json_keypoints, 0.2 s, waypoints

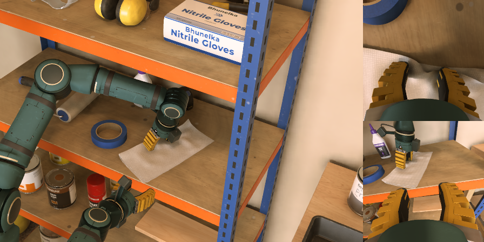R 353 404 1012, 1 96 -26, 100 -1 0, 49. L 271 652 965, -32 11 -94, 34 94 0, 49. Camera 859 -380 2006, -35 70 -63, 88 47 4
{"right": {"points": [351.8, 288.3, 1043.9, 318.1, 404.4, 1012.3, 387.5, 403.7, 1012.2]}, "left": {"points": [309.6, 638.6, 1078.0, 282.8, 684.4, 965.0, 259.4, 619.9, 965.2]}}

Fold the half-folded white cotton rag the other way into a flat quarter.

{"right": {"points": [352.0, 288.8, 1043.9, 319.2, 404.8, 1012.3, 386.7, 404.2, 1012.2]}, "left": {"points": [323.2, 634.7, 1077.0, 304.3, 683.7, 964.0, 270.9, 625.8, 964.2]}}
